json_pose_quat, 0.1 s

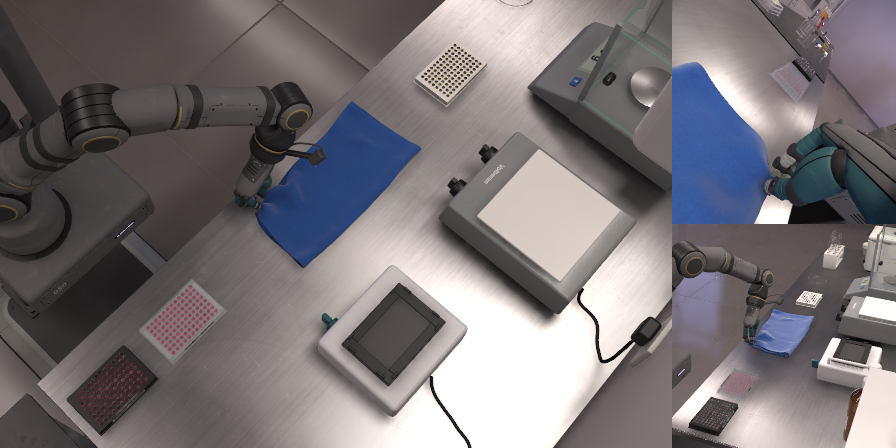R 339 302 918, 0 0 -100, -4 -100 0, 0, tips 13 31 105, 20 42 105, 4 41 105. Camera 862 -77 2295, -26 30 -92, 74 67 1
{"arm": {"position": [0.339, 0.302, 0.918], "rotation": [0.001, 1.000, -0.020, 0.001], "gripper": 0.000, "thumb": [0.013, 0.031, 0.105], "index": [0.020, 0.042, 0.105], "middle": [0.004, 0.041, 0.105]}}

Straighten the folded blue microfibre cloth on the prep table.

{"arm": {"position": [0.347, 0.306, 0.932], "rotation": [-0.001, 1.000, 0.009, 0.011], "thumb": [0.014, 0.049, 0.098], "index": [0.017, 0.031, 0.100], "middle": [0.004, 0.037, 0.103]}}
